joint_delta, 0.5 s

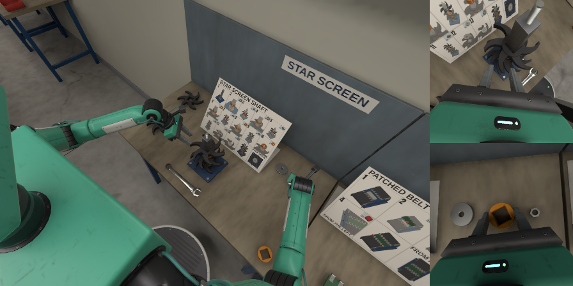R joints 24 29 -26 71 -155 51 17, 716 -372 18, 57 -1 -82, -2 -100 0, 56. L joints 22 39 -37 117 -126 71 -12, 525 133 187, 30 -51 -81, -85 -52 1, 36. Torso joints 778. Base. Camera 147 -255 956, 46 30 -83, 57 -82 2

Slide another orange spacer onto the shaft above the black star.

R496530490616534576487484 L486556569535490520608543 B500500500
